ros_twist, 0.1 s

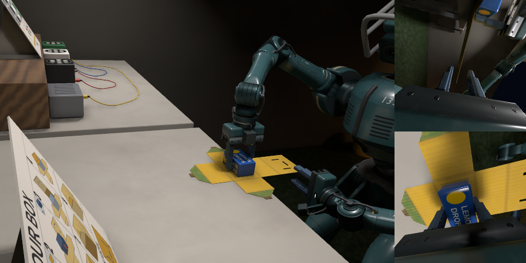R 537 -48 22, 0 0 -100, -100 0 0, 56. L 381 30 2, 0 -100 0, 0 0 100, 34. Base. Camera 1059 760 474, -40 -85 -36, -92 39 9

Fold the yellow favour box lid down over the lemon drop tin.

right_twist: {linear: {x: 0.000, y: 0.000, z: 0.000}, angular: {x: 0.00, y: 0.00, z: 0.00}}
right_gripper: {position: 0.056}
left_twist: {linear: {x: 0.006, y: -0.023, z: 0.000}, angular: {x: 0.00, y: 0.00, z: 0.00}}
left_gripper: {position: 0.028}
cmd_vel: {linear: {x: 0.000, y: 0.000}, angular: {z: 0.00}}
